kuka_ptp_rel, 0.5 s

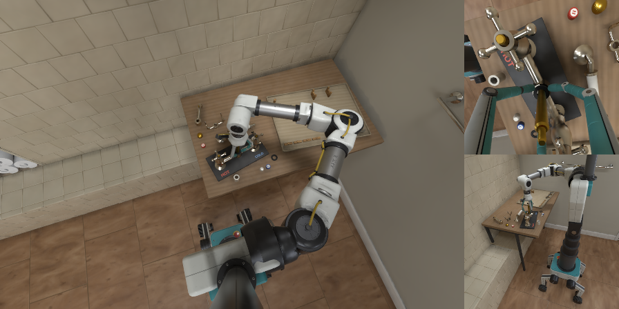R joints 86 51 -90 111 -97 86 -77, 451 -164 844, 0 -1 -100, 74 -68 0, 31, tips 0 -22 199, 19 11 199, -19 11 198. Torso joints 315. Base. Camera 85 -25 1814, 34 -10 -93, -30 -95 0

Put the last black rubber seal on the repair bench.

PTP_REL {A1 0.10, A2 0.18, A3 0.10, A4 0.26, A5 0.12, A6 0.15, A7 0.06}
GRIP(15.9)
